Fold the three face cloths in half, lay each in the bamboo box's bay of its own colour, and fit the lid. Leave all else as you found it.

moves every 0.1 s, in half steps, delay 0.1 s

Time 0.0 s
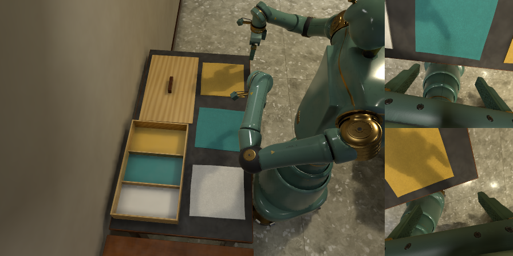C559 R574757512500600500520500598110e639732526 L562758417500600500520500598110e550715346

hold
B499498505
B495492516
B490485532
B486478547
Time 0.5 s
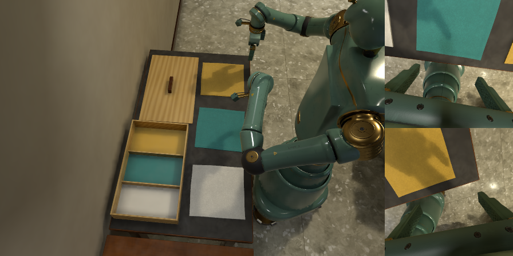C559 R572757511500600500515500599110e635732528 L564758415500600500515500599110e555715344

R503498501 L503498501 B482473558
B480469566
B480467571
B480467570
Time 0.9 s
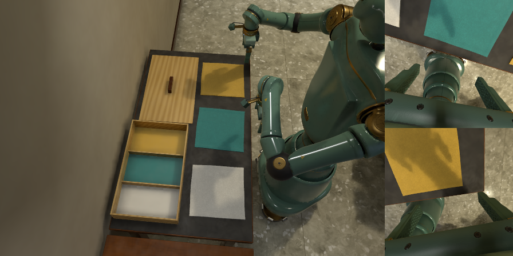C559 R563757506500600500496500600110e622732535 L573758410500600500496500600110e578715339

B480469565
B483473557
B486478545
B491486530
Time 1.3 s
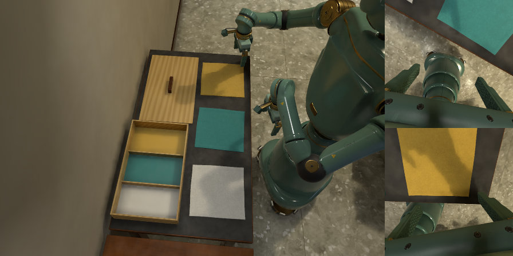C559 R556757501500600500479500598110e609732539 L582758408500600500479500598110e599715339

B496494514
hold
hold
hold
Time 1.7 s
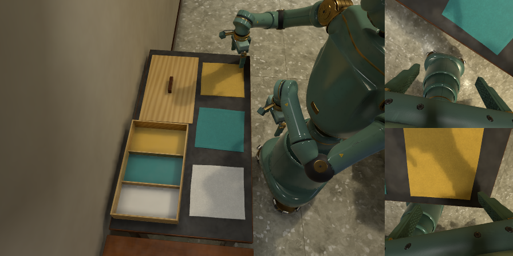C559 R555757499500600500477500597110e607732539 L583758408500600500477500597110e602715339

hold
hold
R497500499501498502500
R491502500502494504500
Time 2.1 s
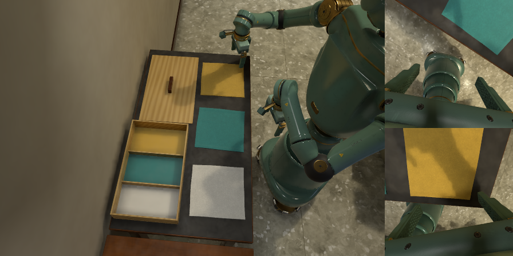C559 R555757500499600500476499597110e608732539 L583758408500600500477500597110e602715339

R485502500503490507500
R478504501507484510500
R473504499509478514500
R464504499510474517500
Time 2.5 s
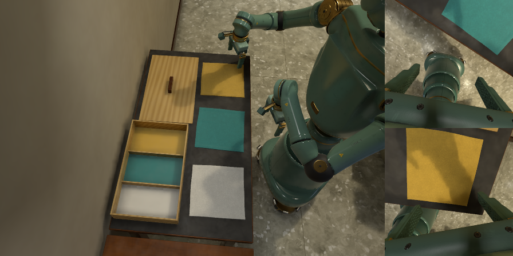C559 R550758500492600504466493594110e607733537 L583758408500600500477500597110e602715339

R456504496513470523500
R448500493516466526500
R442496489519462526500
R436490486521458530500e492512477
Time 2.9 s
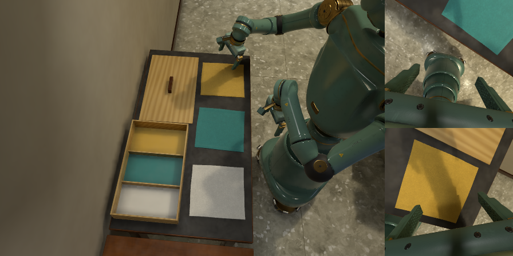C559 R539758499474596512446476581110e605736532 L583758408500600500477500597110e602714339

R433486478524454533500
R427476472528450538500
R422466461534446539500
R422456450537446542500
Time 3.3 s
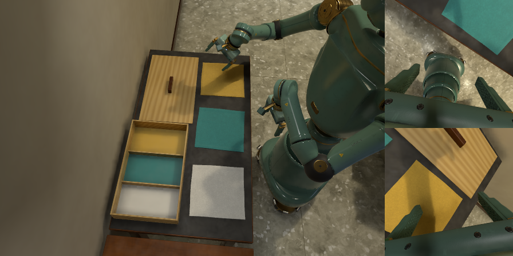C559 R523754493446583516432446549110e603739526 L583758408500600500477500597110e602714339

R424444441542444547500e491520456
R427430428547444549500e492522453
R433414417551444553500e489518452
R441402406553446557500e487514453
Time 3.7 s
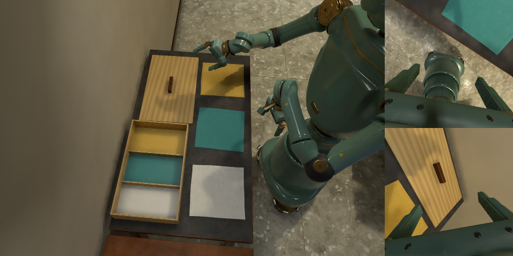C559 R507739479417554512446416498110e599743517 L583758408500600500477500597110e602714339

R452390397555450562500e488512455
R464380389555454567500e484506457
R479372384555458571500e481502460
R495370379554462574500e481496463
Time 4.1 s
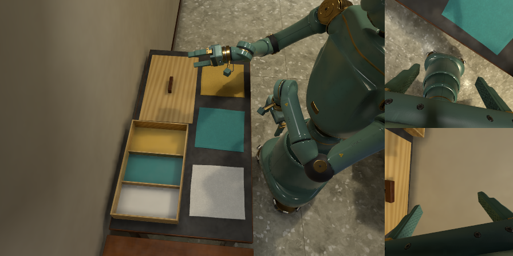C559 R497711453400503491503416445110e595744508 L583758408500600500477500597110e602715339

R512372373552464575500
R530380369551464576500e473486471
R546396366551464576500
R560416364552462575500
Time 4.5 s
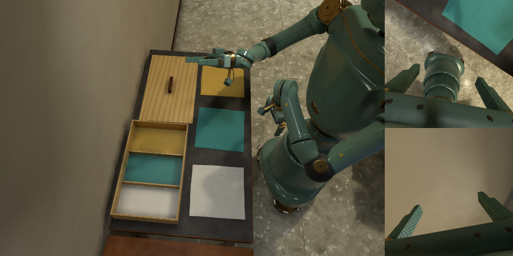C559 R503687425417462460554459427110e589740501 L583758408500600500477500597110e602715339

R573442363553460572500
R583470365557458571500
R589500368560458567500
R589530377563460564500
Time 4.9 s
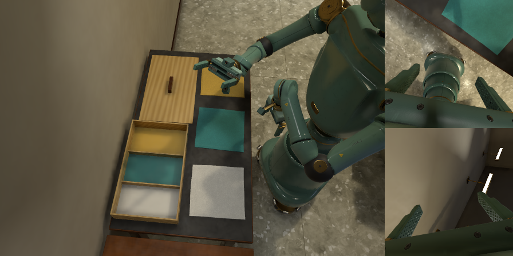C559 R520683396456456421579523443110e582735496 L583758408500600500477500597110e602714339

R586556392567460559500e468466484
R580580410570462556500
R567600431571462553500e469462486
R553610453571464549500e474464481
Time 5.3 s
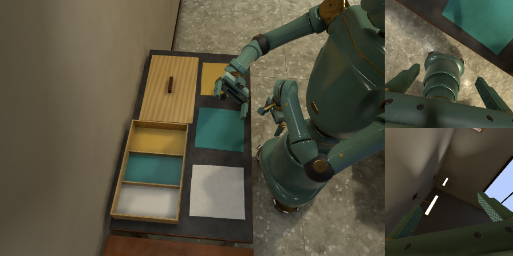C559 R535701378492493401569572489110e576728492 L583758408500600500477500597110e602715339

R539614475572468546500e474462481
R524612495572472541500e475460483
R509606514570474538500e476460482
R495596531570478536500e476458482
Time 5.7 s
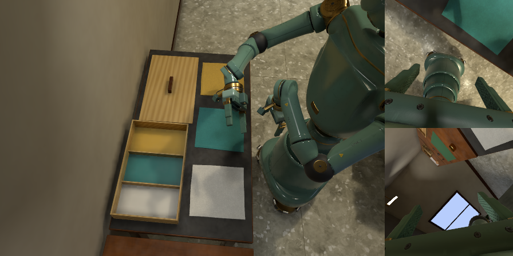C559 R540722376506538408546581536110e571721489 L583758408500600500477500597110e602715339

R482584546567482535500e479458483
R471568556563486532500e482460484
R463554563560490529500e483462483
R458542566559492528500e485464483
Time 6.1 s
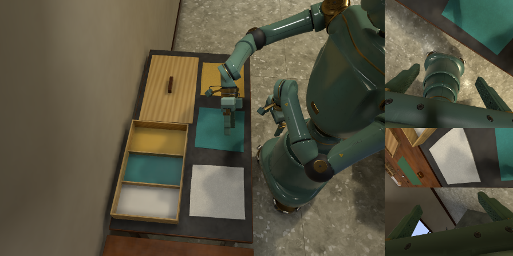C559 R533739390500580440521559578110e567713486 L583758408500600500477500597110e602714339

R454528568555496528500
R452516568551498525500e490466487
R452504568547498525500
R457496564543498522500e494474487
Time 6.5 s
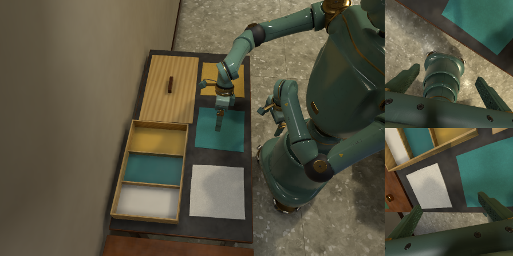C559 R524743403487594468512533594110e564705483 L583758408500600500477500597110e602714339

R459490559538500520500
R464486550533502518500e495482489
R469486543526502514500
R475484536523502511500
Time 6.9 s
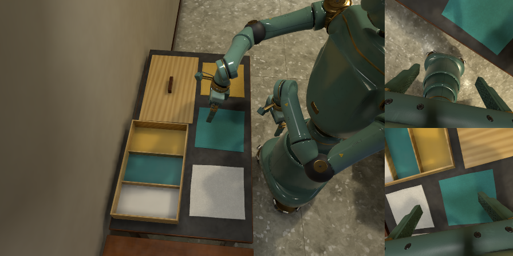C559 R516740414475596492509510599110e563701482 L583758408500600500477500597110e602715339

R480484529518502511500e498488492
R487488519512502508500
R492494512509500505500
R496496506
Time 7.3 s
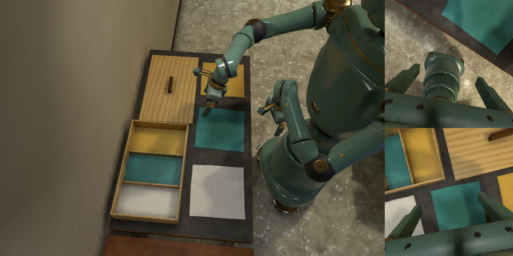C559 R513738419469595503510500599110e563699481 L583758408500600500477500597110e602714339

hold
hold
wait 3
R504498498
hold
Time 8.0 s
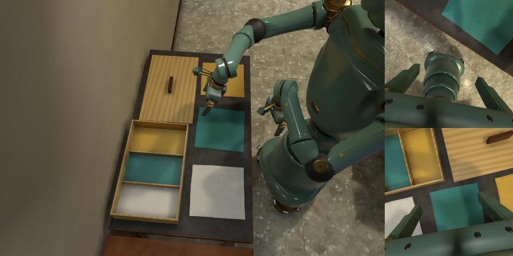C559 R513738419469595503510500600110e563699481 L583758408500600500477500597110e602714339

hold
R501500502500500500493 L498500501500500500493
L488504503500504504500
R500500500500500500493 L478508506500508509491
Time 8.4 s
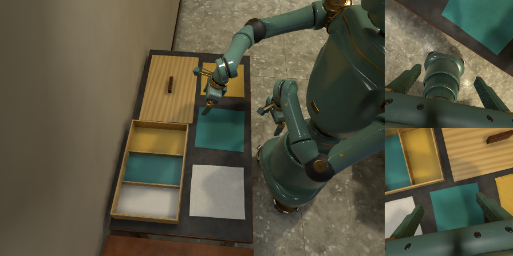C559 R513738419469595503510500600103e563699481 L582758408499600500478500598103e603715339

R502498499 L468512508499510512500
R502498499500500500493 L462514509498512514493
L459516510499514516500
R501500502500500500492 L455518512499514518493e510536522
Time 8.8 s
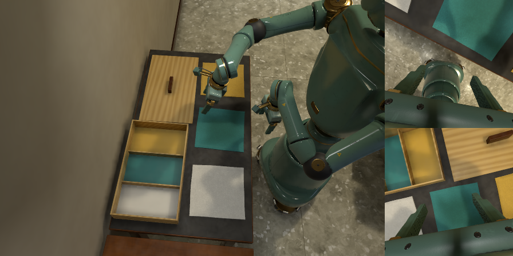C559 R513738419469595503510500600089e563699480 L574761410489599500487499599089e603719342

L452520511499514521500
R500498500500500500493 L450520512499516521492
L451518514498516519500
R502498499500500500493 L453518513498514519493
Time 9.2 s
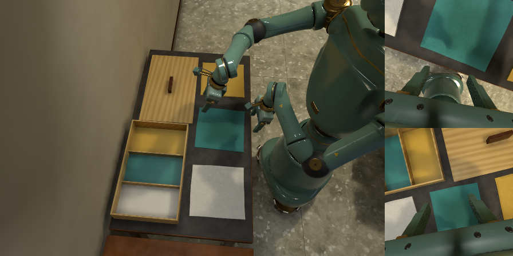C559 R513738419469595503510500600074e563699481 L564766413476597501498499600074e605726347

L455516512499514518500
R502500499500500500493 L459514510499514518493
L464512508500512515500
L472508506501510513500
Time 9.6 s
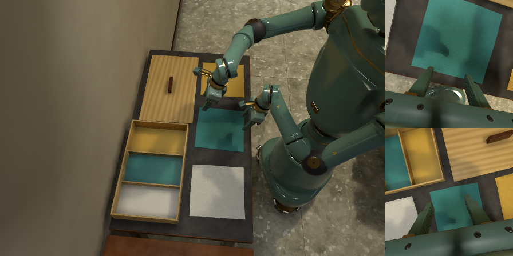C559 R513738419469595503510500600060e563699480 L555769415466594503508500600060e606728350

R501498502 L485504505
hold
hold
L500498500498500501500
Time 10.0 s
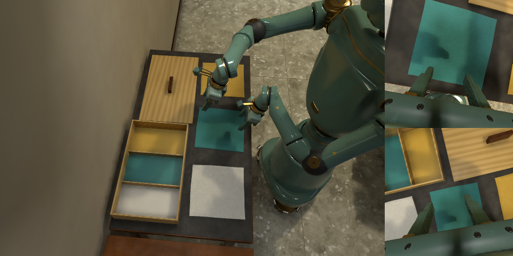C559 R513738419469595503510500600060e563699481 L553770416463593505510499599060e607729350

hold
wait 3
L503498501
hold
hold
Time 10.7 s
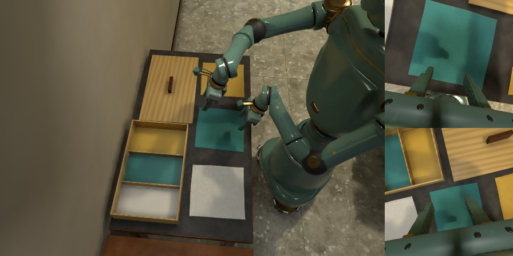C559 R513738419469595503510500600060e563699481 L553770416463593504510500599060e606728350

L502500499
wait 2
R502500499
R502506499 L500496500
R500512500e496510502 Le497512499
R500518500e493516503 Le493518499
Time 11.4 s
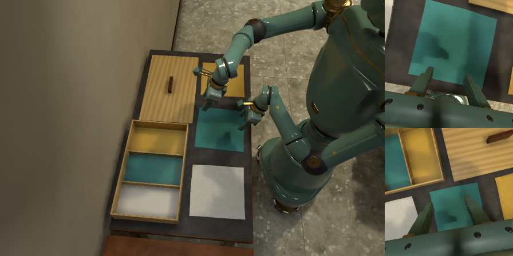C559 R513739419469595503510500600060e563700481 L553769416463593504510500599060e606729350

R500522500e491522504 Le489520496
R498524501e491524504 L500496500e485518496
R501530502e489530505 Le483520497
R503534501e489532505 Le480522496
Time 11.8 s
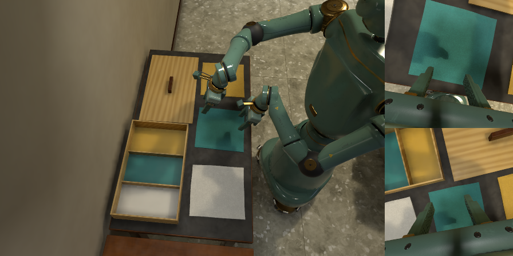C559 R512744419469595503510500600060e561705482 L553769416463593504510500599060e603734349

R500538500e487534506 Le478522495
R500540500e486536504 Le476524496
R500542500e485538507 Le474522497
R501542502e485538507 Le471520496
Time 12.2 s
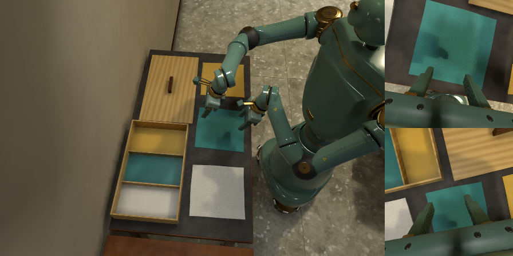C559 R512753419469595503510500600060e558713483 L553769416463593504510500599060e598739349

R502542499e483536506 Le471518496
R502540499e483534506 Le469514495
R500540500e483534506 Le469512495
R501536502e483532506 Le469510495
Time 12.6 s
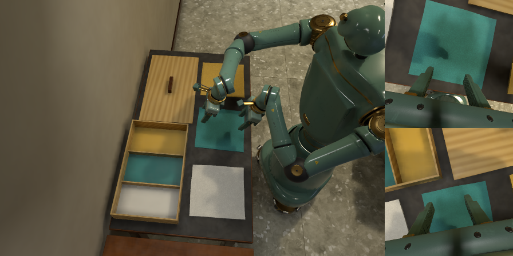C559 R512762419469595503510500600060e554721485 L553769416462593504510500599060e592742348

R503534501e483528506 Le469506495
R502530499e483524506 L501500502e471504494
R502526499e485518505 Le475502494
R503520501e488512503 Le480502496
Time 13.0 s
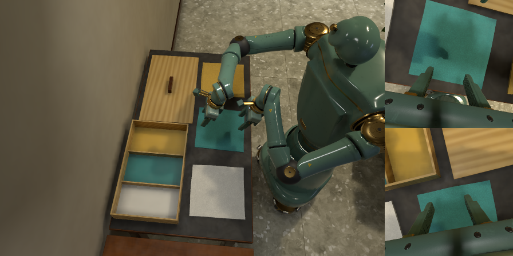C559 R513770419469595503510500600060e551726486 L553769416462593504510500599060e586743347

R501514502e491506504 L502500499e488502497
R503510501 L502502499
R502504499e496494502
hold
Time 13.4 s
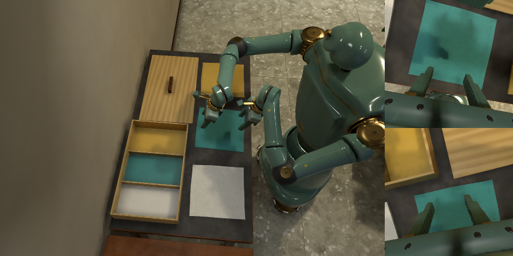C559 R513772419469595503510500600060e550727487 L553770416462593504510500599060e584743346

hold
hold
hold
R501510502 L501512502
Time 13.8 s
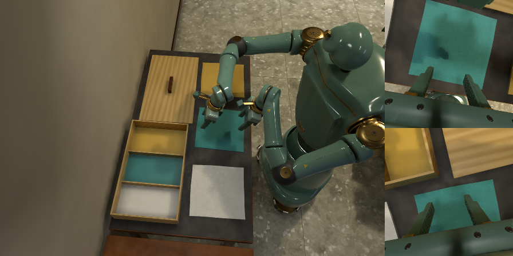C559 R513772419469595503510500600060e550726487 L553770416463593504510500599060e584743346

R500520504500502500500 L500526504
R499524507 L500532504
R499524507 L500530504
R499524507 L500530504
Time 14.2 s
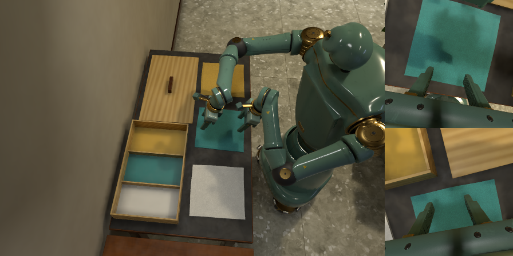C559 R512777420469595504511500599060e550729488 L553776416463593504510500599060e586749347

R501524506 L500530504502502499500
R500524504500502500500 L500530504
R500524504 L499530503e516534506
R499520503 L499524503
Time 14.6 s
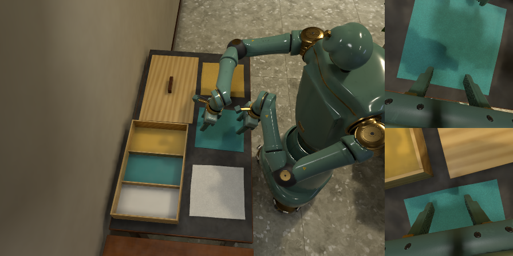C559 R512783422470595504512499599060e551732489 L552782417463593505511499599060e589755348

R501516502 L501518502
R502514499 L501516502
R502516499 L502516499
R502516499 L502514499
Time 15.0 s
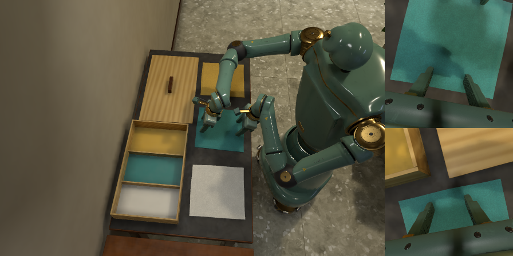C559 R512786422470595504512499599060e551735489 L552786418463593505511499599060e590758349

R502514499 L502514499
hold
R500502500 L500502500
hold
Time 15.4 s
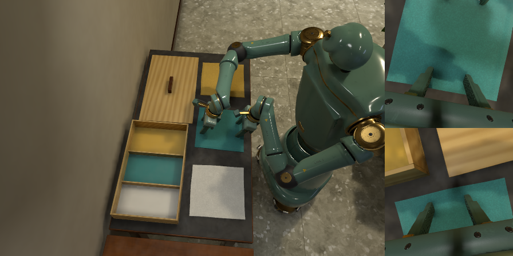C559 R512788422470595504512500599060e551736488 L552788417463593505511499599060e591760349

hold
R501500502 L501502502
R501504502 L501504502
L500506500
R500506500 L500506500
L500506500
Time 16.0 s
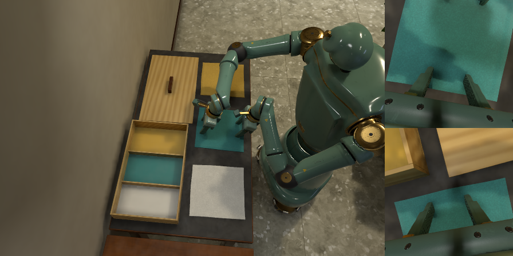C559 R512789422469595504512500599060e551736489 L552789417463593505511499599060e591760349

hold
hold
R501506502500500500492 L500506500500500500492
hold
hold
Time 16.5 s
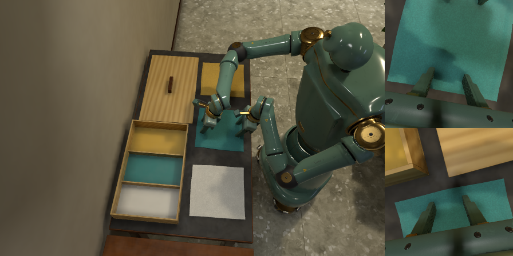C559 R512789422469595504512500599052e551736489 L552789417463593505511500599052e591760349

hold
R500506500500500500493 L501506502500500500493
L500504500
hold
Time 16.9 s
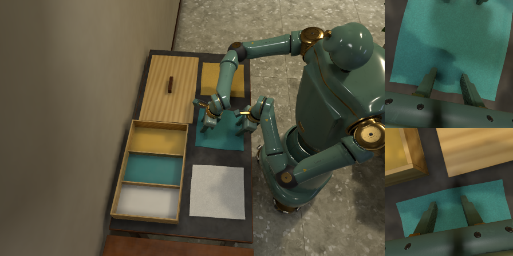C559 R512789422469595504512500599046e551736489 L552789417462592504511500599046e591760349

hold
R500504500500500500492 L500504500502500499492
hold
hold
R500506500500500500493 L501504502499500498493
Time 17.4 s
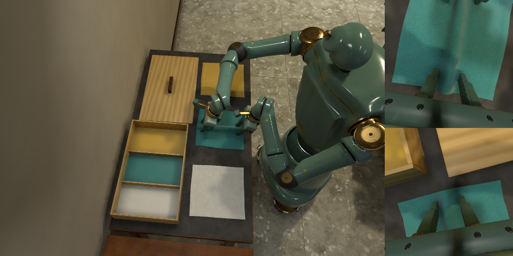C559 R512789422469595504512500599039e551736489 L552789417462592505511499599038e592760348

hold
hold
hold
R500506500499500498493 L500504500500500500493
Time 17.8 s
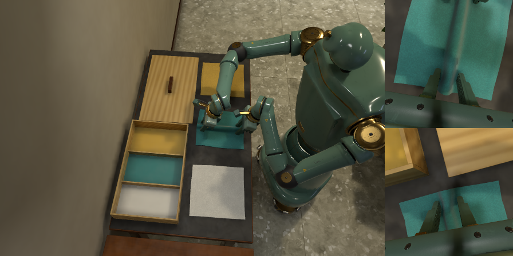C559 R512789422469595504512499599026e551736489 L552789418463593505511500599025e591760349

hold
R500506500500500500500
hold
R500504500500500500492 L500504500502500499493
hold
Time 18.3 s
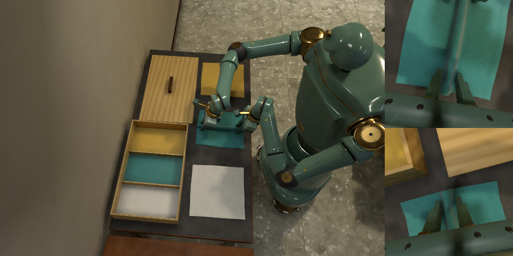C559 R512789422469595504512500599019e551736489 L552789418462593505511500599019e591760349

hold
hold
R500506500500500500493 L500504500500500500493
hold
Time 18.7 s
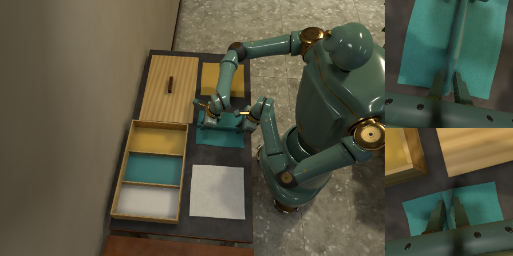C559 R512789422469595504512500599012e551736489 L552789418462593505511499599013e592760349

hold
hold
R500506500500500500496 L500504500499500498495
hold
hold
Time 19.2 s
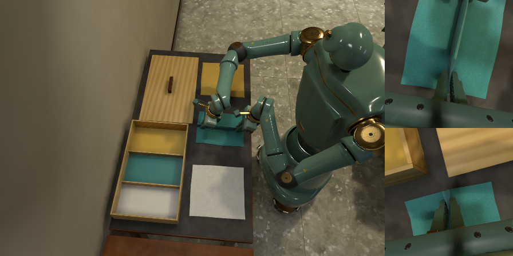C559 R512789422469595504512500599008e551736489 L552789418463593505511500599007e591760349

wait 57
R500494500 L500494500
R500482500 L500482500
R500470500500500500495 L500472500
R500466500 L503466501501500502495
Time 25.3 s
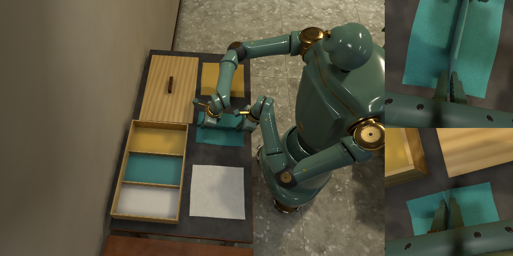C559 R512786422469595504512499599007e551734489 L552786417463593505511499599006e590757348

R500466500 L503464501
R500464500 L500464500e486476502
R502462499 L500464500499500498500
R502462499 L503464501
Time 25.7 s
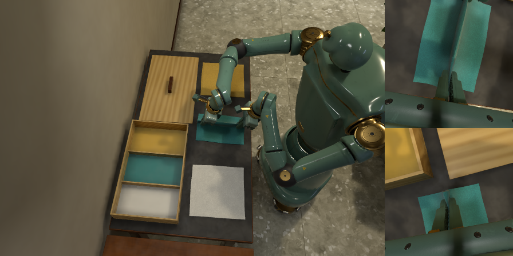C559 R512779422469595504512500599004e550730489 L552779418462593505511499599004e587752348

R502462499 L502462499
R502462499 L500462500
R500464500 L500464500
R501466502 L500466500e491474500
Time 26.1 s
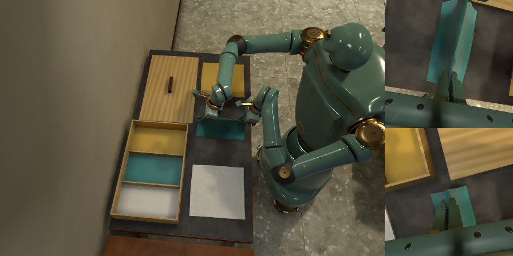C559 R512770422469595504512500599004e549724489 L552770418463593505511499599004e583744348

R499468503 L499468503
R496468506 L496468506
R492470510 L494468511
R488470517 L488470517500498500500
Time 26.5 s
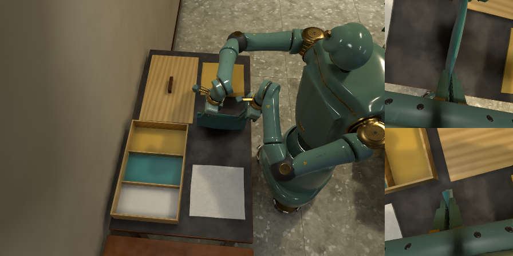C559 R511764423469595504512500599004e549720490 L551764418463593505511499599004e581737349

R482470524500498500500 L482472524
R478472528 L479474530e489486534
R475474531 L476474533
R472476535 L472474535
